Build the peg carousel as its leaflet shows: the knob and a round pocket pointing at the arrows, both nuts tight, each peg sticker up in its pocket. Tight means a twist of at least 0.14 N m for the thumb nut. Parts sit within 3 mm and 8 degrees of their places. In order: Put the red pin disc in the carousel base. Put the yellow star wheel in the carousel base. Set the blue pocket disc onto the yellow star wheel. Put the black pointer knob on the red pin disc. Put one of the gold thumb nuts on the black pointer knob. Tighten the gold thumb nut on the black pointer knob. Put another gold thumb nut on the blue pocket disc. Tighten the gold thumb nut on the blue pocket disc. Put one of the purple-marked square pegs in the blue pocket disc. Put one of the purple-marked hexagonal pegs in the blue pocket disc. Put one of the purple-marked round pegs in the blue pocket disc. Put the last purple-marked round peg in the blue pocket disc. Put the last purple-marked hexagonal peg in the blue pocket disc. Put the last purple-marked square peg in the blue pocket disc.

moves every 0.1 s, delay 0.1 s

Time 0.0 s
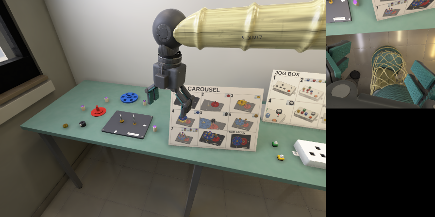C537 R506576353500600501583500444112e612513295 E534537

hold
Re497492496
Re492480490
Re488472486
R499499499e486470484
Re486472484
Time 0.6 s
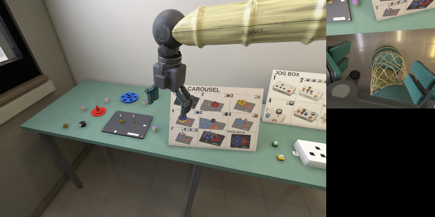C537 R506577353500600500583500444112e608502289 E534537

Re485473484
Re483473484
Re482474484
Re482476484
Re480477484
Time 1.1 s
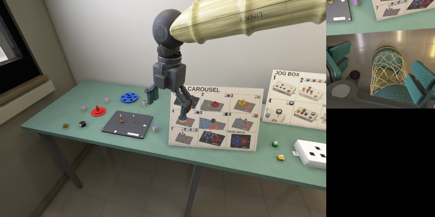C537 R506576353500600500583500444112e600491283 E534537

Re483481487
hold
hold
hold
hold
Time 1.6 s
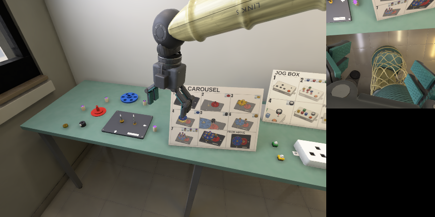C537 R506576353500600501583500444112e594483278 E534537

hold
hold
B502500505
B504500514
B508500524
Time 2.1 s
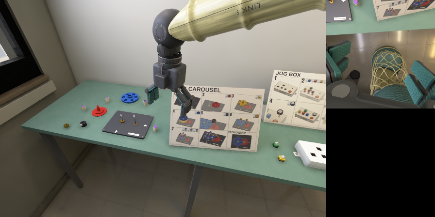C537 R506576353500600501583501444112e594483277 E534537

B511500535
R499500501 B514501545
B517501554
B520501560
B522501567
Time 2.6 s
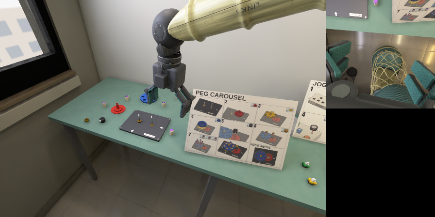C537 R506576353500600501583500444112e595483275 E534537

B524502573
R499500501 B525502576
R498500501 B526502578
B526502578
B526502578
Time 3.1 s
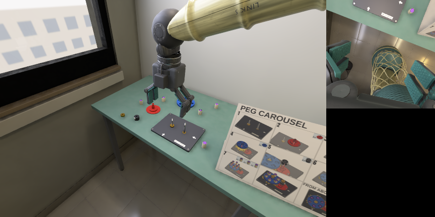C537 R506576353500600501583500444112e594483274 E534537

B525502577
B524502573
B522502567
B520501561
R500500499 B518501554
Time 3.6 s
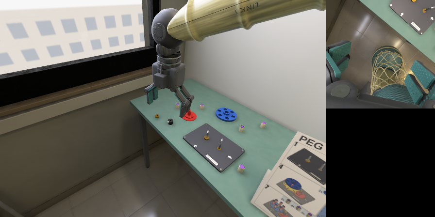C537 R506576353500600500583500444112e594483275 E534537

B515501547
B512501537
R500499499 B508501526
R501499499 B505501516
R502499499
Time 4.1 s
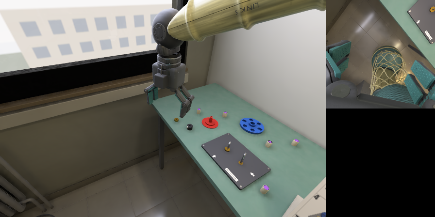C537 R506576353500600501583500444112e594483278 E534537

R501500499
R500500499
hold
hold
hold
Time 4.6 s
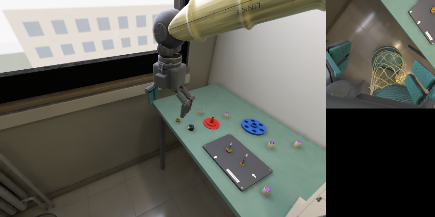C537 R506576353500600501583500444112e594483278 E534537

hold
E496500
E476502
E445505
E413508
E392510
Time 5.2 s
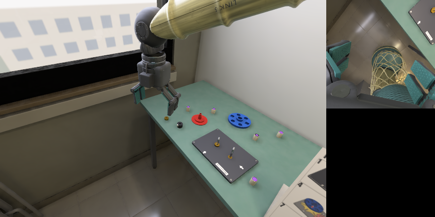C538 R484576352500600501592500460112e584483294 E523538

E389510
E406508
E439505
hold
hold
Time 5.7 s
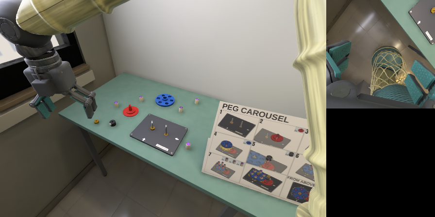C540 R433575333500600500600500502112e548482323 E498540

hold
hold
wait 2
R502507511500500500472
R504515524
R505524536
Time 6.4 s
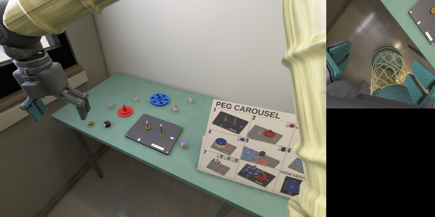C541 R431576333500600501600500505111e546483325 E497541

R506528543e500519519
R508531547e500521520
R508533550500500500500e500524522
R508534551e500527522
R508534552e499528521
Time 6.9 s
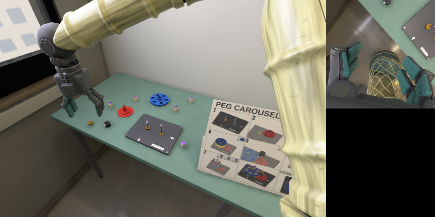C541 R435593359500600499600500505084e547498339 E497541

R508534551e499528521
R508533552e498529520
R508533553e497530519
R508532553e496531518
R508530553e495531518
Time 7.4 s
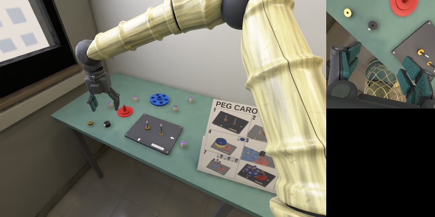C541 R440609385500600499600500505084e547511348 E497541

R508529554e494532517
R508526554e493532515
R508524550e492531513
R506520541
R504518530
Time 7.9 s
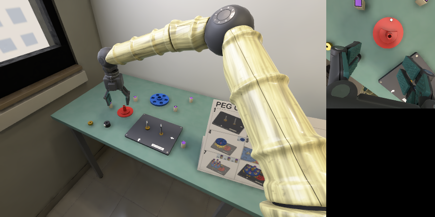C541 R444625413500600499600500505084e543529357 E497541

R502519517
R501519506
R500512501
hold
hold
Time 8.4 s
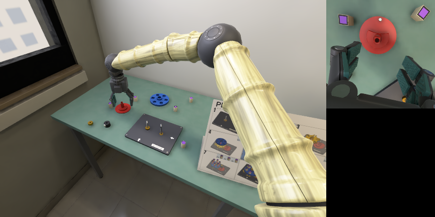C541 R446635422500600499600500505084e541538360 E497541

hold
R496500506
R492501513500500500460
R488502518500500500460
R486502521500500500460
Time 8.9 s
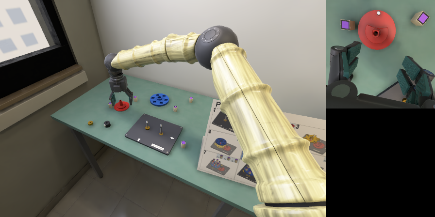C541 R444634425500600500600500505084e539540360 E497541

R487501522
R488503519
R493510512501500500460
R497517503501500500475e491509501
R500518500
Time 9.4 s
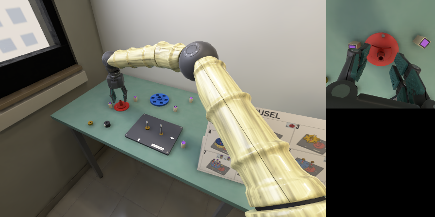C541 R438637435500600499600500505044e529550361 E497541

R500515499
R500510500
R500506500
R500502500
hold
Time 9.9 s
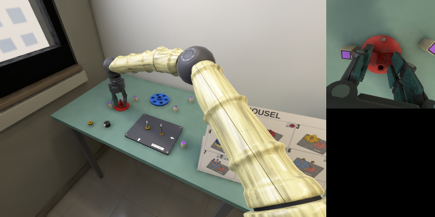C541 R438644435500600500600500505041e528553361 E497541

R500500499500500500467
hold
hold
hold
hold
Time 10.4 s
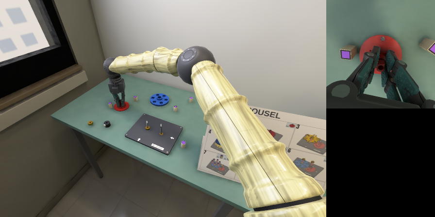C541 R438644435500600500600500505015e528553361 E497541

hold
R500487500
R500475500500501500500
R503470497500506500500
R508473493500512500500
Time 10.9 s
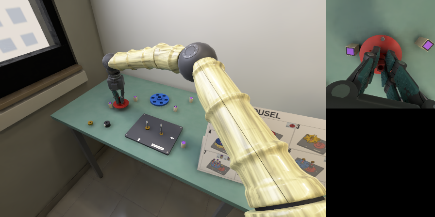C541 R438637435500600500600500503015e528550361 E497541

R517474486500520500500e519465495
R525475477500528499500
R530475471499534499500
R533478469499538500500
R534483469499541500500e531455483
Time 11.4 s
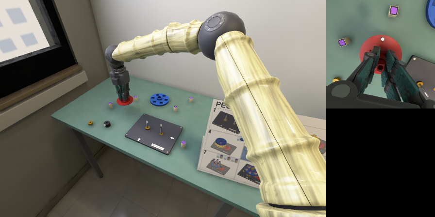C541 R450624424500600501590500456015e540531357 E497541

R534487468499542500500e525456480
R533491469499542500500e521459479
R533495469499542499500e518462478
R534497470499541499500e514463476
R534499469499541500500e510463474
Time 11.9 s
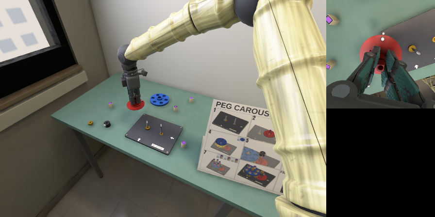C541 R470619405500600501526501403014e555503343 E497541

R534498468499542500500
R535498467499542499500
R537498466499541499500e517472474
R538498465500540499500e519474474
R536498467500535500500e522479478
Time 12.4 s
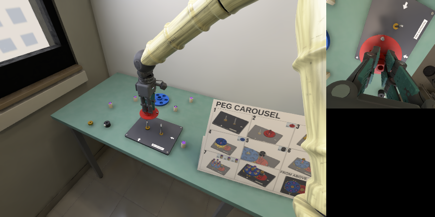C541 R487619389500600500457500410014e561489331 E497541

R530499471499527500500e519484481
R521505479499518499500e509490488
R513509488499511499500e500496495
R505507495
hold
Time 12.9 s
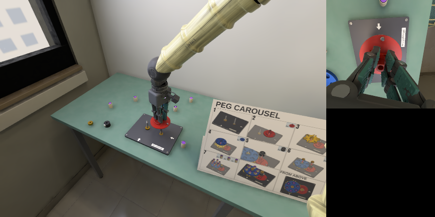C541 R499621378500600500426500433014e567481322 E497541

R500500500500500500500
hold
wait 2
R500500500
R500501500
R500503500
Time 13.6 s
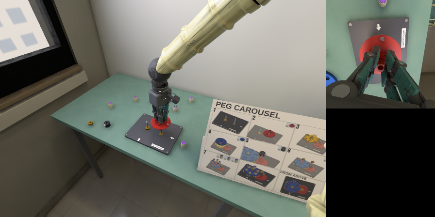C541 R499621378500600500426500433014e567481323 E497541

R500503501
R501503501501500500500
R500504500
R500505499
R500505500
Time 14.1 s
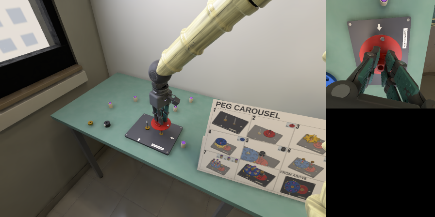C541 R499623378500600501426500433014e566482324 E497541

R500505500
R500505500
R500505500
R500505500
R500505500
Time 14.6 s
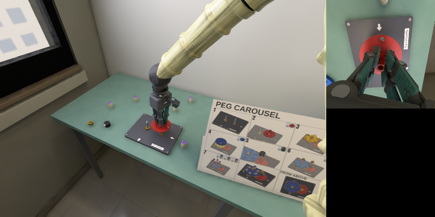C541 R500626378500600501426500433014e565483325 E497541

R499506500
R499506500
R500505499
R500505500
R500505500
